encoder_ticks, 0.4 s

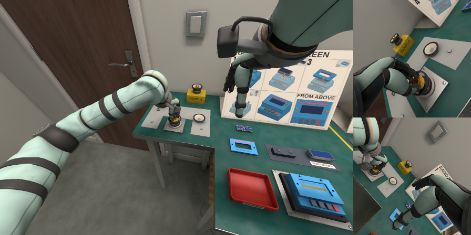R joints 136 66 -75 117 -123 111 -134, 470 -87 242, 0 0 -100, 100 0 0, 81, tips 13 -10 103, 18 89 104, 3 89 105. L joints 85 45 -46 101 88 -103 78, 602 69 60, -2 1 -100, -94 33 2, 11, tips 12 -28 104, 20 -52 106, 5 -52 105. Torso joints 130. Camera 236 10 390, 74 10 -67, 10 -99 -3
3601,2795,1195,3380,648,3309,525,81,13,-10,103,18,89,104,3,89,105,3019,2565,1523,3199,3052,874,2938,11,12,-28,104,20,-52,106,5,-52,105,130

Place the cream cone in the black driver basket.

3600,2795,1195,3380,648,3309,525,81,13,-10,103,18,89,104,3,89,105,3011,2560,1520,3193,3039,884,2931,9,12,-29,104,20,-52,105,5,-51,105,130
